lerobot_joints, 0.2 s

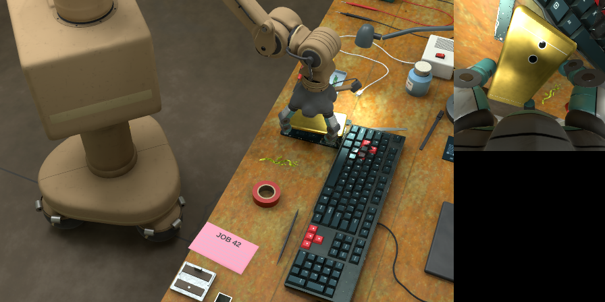R joints 53 61 128 0 90 75, 440 -545 57, 0 0 -100, -62 -79 0, 98, tips 0 -63 120, 50 29 120, -49 28 120. Torso joints 59. Camera -65 -1401 1080, 21 62 -75, 94 -35 -2
{"j1.pos": 53.0, "j2.pos": 60.8, "j3.pos": 128.2, "j4.pos": 0.1, "j5.pos": 90.0, "j6.pos": 75.1, "grip.pos": 74, "thumb_x.pos": 0.0, "thumb_y.pos": -63.2, "thumb_z.pos": 119.6, "index_x.pos": 50.4, "index_y.pos": 29.1, "index_z.pos": 119.8, "middle_x.pos": -48.8, "middle_y.pos": 28.2, "middle_z.pos": 120.0, "t1.pos": 59.4}

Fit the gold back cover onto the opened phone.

{"j1.pos": 52.6, "j2.pos": 61.8, "j3.pos": 129.1, "j4.pos": 0.1, "j5.pos": 90.0, "j6.pos": 77.4, "grip.pos": 62, "thumb_x.pos": 0.0, "thumb_y.pos": -54.3, "thumb_z.pos": 119.6, "index_x.pos": 48.4, "index_y.pos": 22.6, "index_z.pos": 119.8, "middle_x.pos": -47.0, "middle_y.pos": 21.6, "middle_z.pos": 119.9, "t1.pos": 59.4}
